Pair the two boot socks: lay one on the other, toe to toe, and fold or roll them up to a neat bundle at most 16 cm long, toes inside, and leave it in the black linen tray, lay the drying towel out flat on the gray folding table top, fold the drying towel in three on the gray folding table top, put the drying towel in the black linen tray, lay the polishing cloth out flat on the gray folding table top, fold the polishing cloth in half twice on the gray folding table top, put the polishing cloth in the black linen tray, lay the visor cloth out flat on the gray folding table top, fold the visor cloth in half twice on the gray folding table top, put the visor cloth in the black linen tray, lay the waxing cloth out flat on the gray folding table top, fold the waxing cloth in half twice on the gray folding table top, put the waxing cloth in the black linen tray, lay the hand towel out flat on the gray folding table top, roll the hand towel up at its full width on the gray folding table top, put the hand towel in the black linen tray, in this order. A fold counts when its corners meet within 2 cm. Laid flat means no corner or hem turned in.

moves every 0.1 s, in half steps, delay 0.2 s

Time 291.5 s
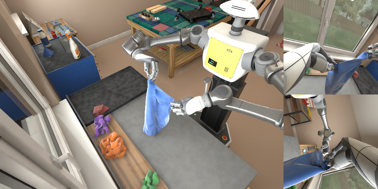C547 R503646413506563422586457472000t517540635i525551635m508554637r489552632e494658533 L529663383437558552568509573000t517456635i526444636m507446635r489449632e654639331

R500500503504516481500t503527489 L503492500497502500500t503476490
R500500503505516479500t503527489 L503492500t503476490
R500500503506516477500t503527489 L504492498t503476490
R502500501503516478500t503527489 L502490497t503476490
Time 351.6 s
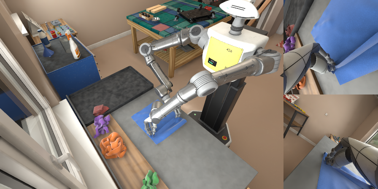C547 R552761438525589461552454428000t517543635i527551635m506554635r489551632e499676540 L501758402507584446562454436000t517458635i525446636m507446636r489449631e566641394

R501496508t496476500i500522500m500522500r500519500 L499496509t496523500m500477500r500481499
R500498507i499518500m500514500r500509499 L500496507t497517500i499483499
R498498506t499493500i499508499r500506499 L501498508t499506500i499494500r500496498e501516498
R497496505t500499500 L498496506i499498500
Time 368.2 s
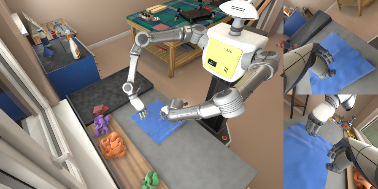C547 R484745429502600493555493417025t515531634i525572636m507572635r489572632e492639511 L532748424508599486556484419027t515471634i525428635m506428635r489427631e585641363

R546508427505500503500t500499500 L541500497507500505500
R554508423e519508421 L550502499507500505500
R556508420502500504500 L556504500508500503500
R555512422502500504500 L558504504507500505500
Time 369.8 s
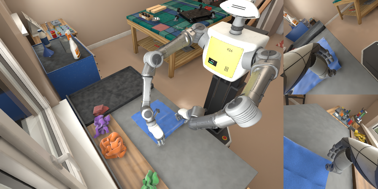C547 R511761388496600502556503417027t515529634i525572636m507572635r489572632e508651469 L558757425499600500557501418027t515471634i525428635m506428635r489427631e595643353

L505510503
hold
hold
R502498501
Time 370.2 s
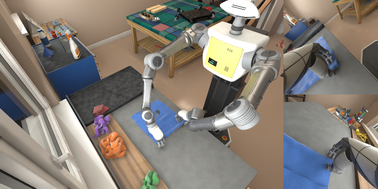C547 R511764388496600502556503417027t515529634i525572636m507572635r489572632e509655469 L559761425498600500557501418027t515471634i525428635m506428635r489427631e596648354

hold
hold
R500498503 L501498506
R499498504 L501498508
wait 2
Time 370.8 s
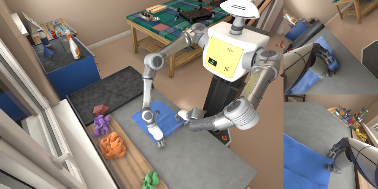C547 R510764388496600501556503417027t515529634i525572636m507572635r489572632e509655469 L559761426498600500557501418027t515471634i525428635m506428635r489427631e596648354

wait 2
R502500501
R502502501 L502502504
R502502504
R502502504 L503504502
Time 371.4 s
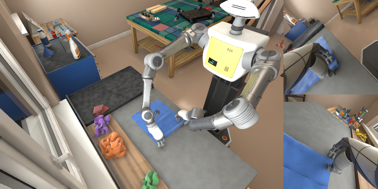C547 R510764388496600501556503417027t515529634i525572636m507572635r489572632e509655469 L559761426498600500557501418027t515471634i525428635m506428635r489427631e595647354

R502504501
R502506501 L503502502500500500500
hold
R500504503i500501500
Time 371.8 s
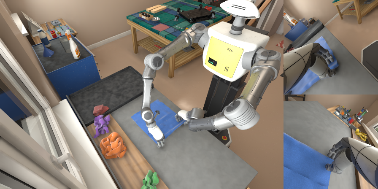C547 R510764388496600501556503417026t515529634i525571636m507572635r489572632e509656469 L559761426498600500557501418026t515471634i525428635m506428635r489427631e596649354

Ri501502500
Rt500501501 Li500498501
hold
hold
hold
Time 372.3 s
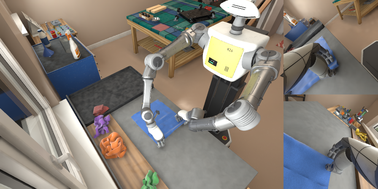C547 R510764388496600501556503417027t515529634i525572635m507572635r489572632e509656469 L558761426498600501557502418026t515471634i525429635m506428635r489427631e596649353

R500504503502500501500i499499500 L502504501502500501500
R500504503503500502500 L502504501503500502500i500497501
Rt500499500
R500502503
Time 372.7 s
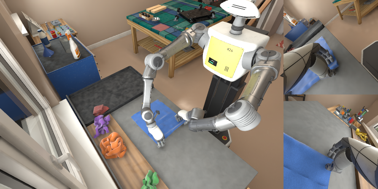C547 R510764388495600502556504417026t515530635i525573635m507572635r489572632e510655468 L558761426498600501557502418026t515471634i525429635m506428635r489427631e598651352

Rt500500499
R499504504i500501500
L503502502i500496500
hold
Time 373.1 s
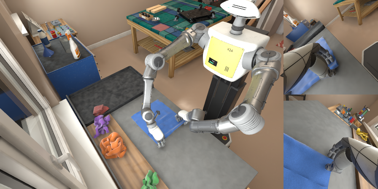C547 R511764388495600503556506417027t515529635i525572635m507572635r489572632e510655468 L559761426497600503557504418026t515471634i525429636m506428635r489427631e601653351

hold
Li501497501
Ri500501501
hold
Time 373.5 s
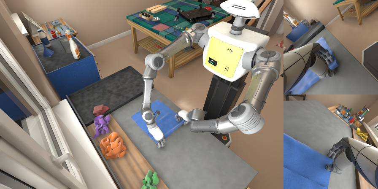C547 R511764388495600503556505417027t515529634i525572635m507572635r489572632e510655468 L559761426497600503557504418027t515471634i525427635m506428635r489427631e600653351

R499502504500500500500t500501500 L503504502502500501500
hold
R500504503i501502500
hold
L503502502
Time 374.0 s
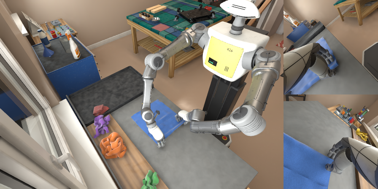C547 R510764388495600503556505417026t515529634i525572636m507572635r489572632e510655468 L559761426496600504557505418027t515471634i525427636m506428635r489427631e602655350

Li500499500
R499504504500500500500i500502501
hold
hold
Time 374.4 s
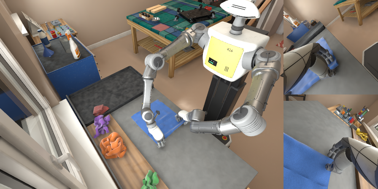C547 R510764388495600503556505417026t515529634i525572635m507573635r489572632e510655468 L559761426496600504557505418027t515471634i525427635m506428635r489427631e603655349

R500504503i500500501m500499500r500498500 Li500500501m500501500r500501500
Rt501504500i500496500m500496500r500495500 Lt501496500i500504500m500505500r500505500
Ri500494500m500495500r500494500 Li500505500
Ri500493499m500495500r500494500 Lt501496500i500507500m500505500r500505500
R501504506t501504500i500493499m500495500r500494500 Lt501496500i500506500m500505500r500505500
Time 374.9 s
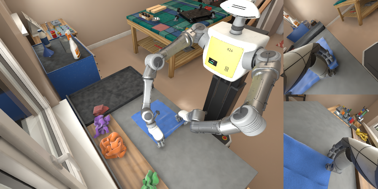C547 R510764388496600502556504417023t515531634i525570636m507570635r489569632e510655468 L559761426496600504557505418023t515469634i525428636m506430635r489430631e603655349

Ri500493500m500495500r500494500 Li500506500m500505500r500505500
Rt501504500m500495500r500494500 L503504502t501496500i500507499m500505500r500505500
Rt501505500i500495500m500494500r500494500 Lt501496500i500507499m500505499r500505500
Rt501506500i499493499m500493499r500494500 Li500507499m500505499r500505500
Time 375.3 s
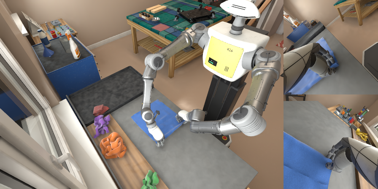C547 R510764388495600502556505417015t516533634i525563636m507566636r489562632e510655468 L558761426496600504557505418013t516465634i525435636m506436636r489436631e603655349

Rt500502499i499493499m500493499r500494500 Lt501495500i499506500m500505500r500505500
Ri499493499m500492499r500494500 Lt501495500i499501500m500504501r500505500
R499504504i500492499m500498499 Lt501494500m500504500r500505500
Rt501509498i499497498m499498498r500499499 Lt501493500m500505500r500506500
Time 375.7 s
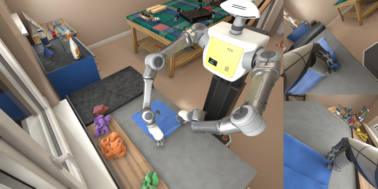C547 R511764388495600503556505417011t515532635i525559636m507561637r489554632e510655468 L558761426496600504557506418005t516462635i525439636m506442635r489442632e602655350

Rt501512498i499497498m499499498 L503504500t501493499m500506499
Rt501514497i498497498m500497499 Lt501492499
R500502503t501511497 Lt501493498i500504499m500502499
Rt501508498 Lt502488496i499507498m500503498
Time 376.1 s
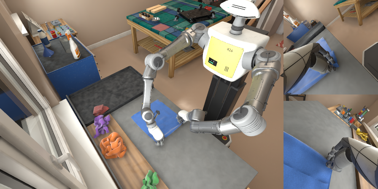C547 R510764388495600503556505417002t517538634i524554635m506559635r489552631e510655468 L558761426496600504557505418001t517460636i525438636m507445636r489448632e603655349

Rt501508498 L503504502t502485495i499509497m499505497
R500504503t501508498i500496499 Lt502485495
Rt501509498m500497499r500499500 Lt502485496
Rt501509497i499495498 Lt502485495m500505498
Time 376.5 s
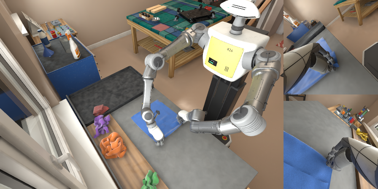C547 R510764388495600503556505417001t517540634i524555635m507559635r489552631e510655468 L558761426496600504557505418000t517459635i525440636m506445636r489449632e602655349

Rt501509497m499496498 Lt502485495
R500504503t501513496i498493498m499495498 Lt502481493i498509497m500507497
Rt502520493i498489496m499493497 L503502502500500500500t503474490i497513495m499508496
Rt502520492 Lt503474490m499509496
Rt502520492i498489495m500493497 Lt503474490
Rt502519493 Lt503474490
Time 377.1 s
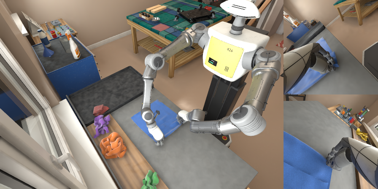C547 R511764388495600503556505417000t517542634i524554635m506558635r489551631e510655468 L558761426496600504557505418000t517459635i525441635m506445636r489449632e602654350

Rt502519493 Lt503474490
Rt502519493 Lt503474490
R500502503t502519492 L502502504t503474490
R499496504498500499500t502519492i497489495 L501496506498500499500t503474490
R498488506497500498500t502519492m500492496 L500488507497500498500t503474490
R497480508495500497500t501517493i497491496 L498478510495498497500t503474490
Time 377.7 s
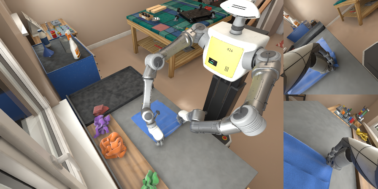C547 R511764388495600503556505417000t517543633i525553635m506558636r489551631e510655468 L558761426496600504557505418000t517458635i524441635m506445636r489449632e602654349

R499472509495500497500t501514495 L499472509493498495500t503474489
R498468510494500498500t501513495 L499470512493498495500t503474489
R499470509492500497500t501513495 L499470509493498495500t503474489
R497472508493500495500t501513494i496489496 L499470509493498495500t503474489
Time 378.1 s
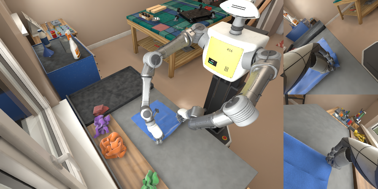C547 R510760389497600500556501417000t518549632i526552635m506553633r489551631e507653471 L558757427499600500558501418000t517458635i524442635m506445636r489449632e594644355

R503502500502500501500t501513494 L504504501500500500500t503474490
Rt501513494 Lt503474490
Rt501514494i498489495m500497499r500504500 Lt503474490
Rt501514494i498490495 Lt503474489
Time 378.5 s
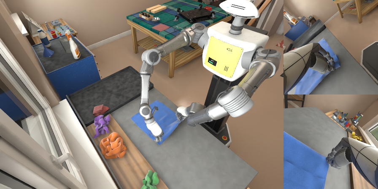C547 R510758390498600498556499417000t518549632i524553635m506553633r489551631e505651474 L558755428501600498559498419000t517458635i524442635m506445636r489449632e588636360

Rt501514494 Lt503474489
Rt501514494 Lt503474490
Rt501513494 Lt503475490
Rt501513494 Lt503475490
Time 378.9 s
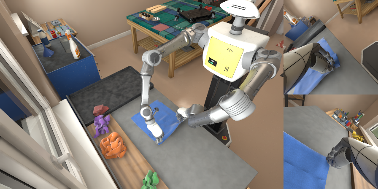C547 R510758389498600498556500417000t519549632i524553635m507552634r489555631e506651473 L558755427500600499558499419000t517458635i524441635m506445637r489449632e590638359

Rt501513494 Lt503474490
Rt501513494 Lt503474490
Rt501513494 L502498504t503474490
Rt501513494 Lt503474489
Rt501513494 Lt503474489
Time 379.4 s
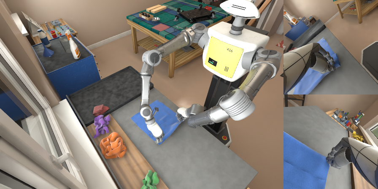C547 R510758389498600498556500417000t519549632i524554635m507552634r489555631e506651473 L557755427500600499558499419000t517458635i524441635m506445637r489449632e590638359

Rt501513494 Lt503474489
Rt501513494 Lt503475490
Rt501513494 Lt503474490
Rt501513494 Lt503474490
Rt501513494 Lt503474490
Rt501513494 Lt503474489
Rt501513494 Lt503474489
Rt501513494 Lt503474489
Rt501513494 Lt503474490
Rt501513494 Lt503474490
Rt501513494 Lt503474490
Rt501513494 Lt503474489
Rt501513494 Lt503474489
Rt501513494 Lt503474489
Rt501513494 Lt503474490
Rt501513494 Lt503474490
Rt501513494 Lt503474490
Rt501513494 Lt503474489
Rt501513494 Lt503474489
Rt501513494 Lt503474489
Rt501513494 Lt503474490
Rt501513494 Lt503474490
Rt501513494 Lt503474490
Rt501513494 Lt503474489
Rt501513494 Lt503474489
Rt501513494 Lt503474489
Rt501513494 Lt503474490
Rt501513494 Lt503474490
Rt501513494 Lt503474490
Rt501513494 Lt503474489
Rt501513494 Lt503474489
Rt501513494 Lt503474489
Rt501513494 Lt503474490
Rt501513494 Lt503474490
Rt501513494 Lt503474490
Rt501513494 Lt503474489
Rt501513494 Lt503474489
Rt501513494 Lt503474489
Rt501513494 Lt503474490
Rt501513494 Lt503474490
Rt501513494 Lt503474490
Rt501513494 Lt503474489
Rt501513494 Lt503474489
Rt501513494 Lt503474489
Rt501513494 Lt503474490
Rt500512495i498490496 Lt503474490
R503496502t499501499i500500499m500505501r500507501 L502492501502500501500t503474490
R504492505t497485501i501514500m500513501r500512500 L500482500t503474489
R505488506t496476502i501519501m500524503r500516500 L500474500502498501500t503474489
R507486507i501516501m500518501r500510500 L497468500t503474489
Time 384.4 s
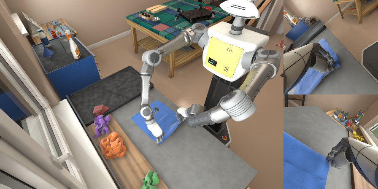C547 R510758389498600498556500417000t518549632i525555635m507555634r489559631e506651473 L557754427500600499558500419000t517457635i524441636m506444637r489449632e590638358

R509486509i500511500m500511500r500510500 L498468499t503474490
R507484507 L498466499499498502500t503474490
R508484506 L498466499t503474490
R505484506 L498466499502498501500t503474489
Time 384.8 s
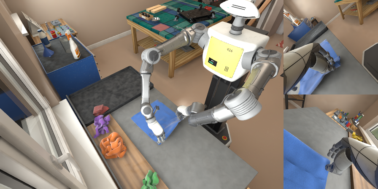C547 R511756390498600498556500417032t515526634i525574636m507575635r489574631e505648474 L556748426499600500559500419000t517458635i524441635m506444637r489449632e593634356

R507486507 L500468497502498501500t503474489
R507486507 L500466497502498501500t503474489
R507486507 L501466498t503474490
R505488506503500500500 L500468500500498500500t503474490
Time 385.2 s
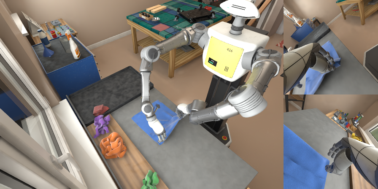C547 R512753391498600498556500417034t514525634i525576635m507576635r489576631e504645476 L556741425498600500561501420000t517457635i524441635m506444637r489449632e594628355

R505490506 L499474502t503474490
R507494505500500500500 L500482503502498501500t503474489
L502490501t503474489i498513495
Lt503474489
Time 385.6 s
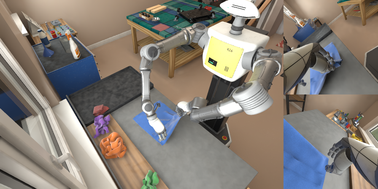C547 R513751393498600499556501417034t514525634i525576635m507576635r489576631e503643476 L555735424498600500562502421000t517457635i524441636m506444637r489449632e597623354

R500498503 Lt503474490
Lt503474490
Lt503474490
Lt503474489
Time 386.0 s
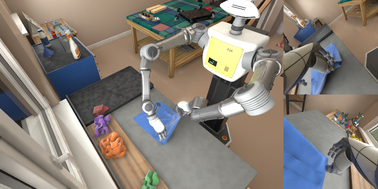C547 R513751393498600499556500417034t514525634i525576635m507576635r489576631e503643476 L555735424497600501562503421000t517458635i525442636m506444637r489449632e598623353

Lt503474489
R504498501t500502500i500498500m500498500r500498500 Lt503474489
R511500498t500504500i499498500m500499500 Lt503474490
R522504496502500501500t500500501i499500500r500500501 Lt503474490
R533512491503500502500t500502500i500499500m500499500r500500501 Lt503474490
R538514488503500502500t500499500i501500500 Lt503474489
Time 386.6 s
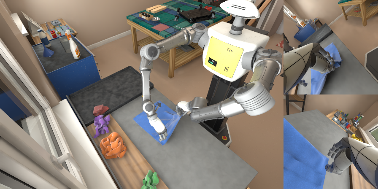C547 R514751392498600499556500417030t515528634i525574635m507575635r489575631e503643476 L555735424497600501562502421000t517458635i525442636m506444637r489449632e598623353

R534516490503500502500r500499499 Lt503474489
R527516492503500502500 Lt503474489
R517518497503500502500 Lt503474490
R510518500503500502500i499500500 Lt503474490
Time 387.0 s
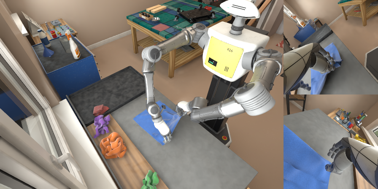C547 R521755390496600502556503417031t515527634i525574635m507574635r489575631e506644472 L555735424497600501562502421000t517458635i525442636m506444637r489449632e598623353

R506520502 Lt503474490
R502520501 Lt503474489
R500522503 Lt503474489
R500522503 Lt503474489
